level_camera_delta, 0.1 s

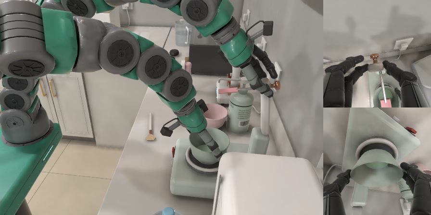R 116 474 568, 43 88 18, -40 0 92, 108, tips 0 -64 145, 12 60 147, -12 62 146. L 239 291 552, 66 74 -10, -32 16 -93, 34, tips 0 21 149, 12 -38 147, -12 -24 150. Camera 609, -1 54 84, 100 1 0

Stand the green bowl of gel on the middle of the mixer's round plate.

R480491492500500500518t500492501i500512501m500511500 L501500502500500500485t500489497i500499500m500509498
